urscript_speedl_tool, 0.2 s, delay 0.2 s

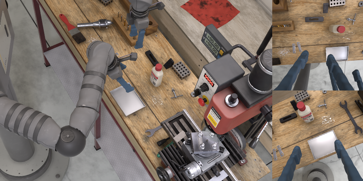R 65 1375 874, 40 90 18, 31 5 -95, 90. L 103 1302 1017, 0 100 -1, 32 -1 -95, 50. Camera 1543, 7 86 51, 100 -8 0

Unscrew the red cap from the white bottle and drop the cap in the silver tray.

speedl(in_tool([0.049, -0.009, 0.124, 0.18, 0.59, -0.35]), a=5) # right
rq_move(70) # right
speedl(in_tool([0.092, 0.116, 0.093, -0.03, 0.01, -0.28]), a=5) # left
rq_move(153) # left
